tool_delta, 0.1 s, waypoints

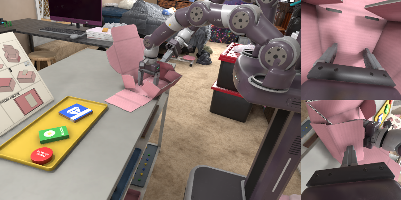R 101 367 1116, -57 68 -46, -38 -71 -59, 0. L 30 468 1026, 0 100 0, -83 0 55, 80. Base. Camera 1283, 5 47 88, 100 -10 0

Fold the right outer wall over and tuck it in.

R502498504500500500500 L500499504500500500500 B501500500
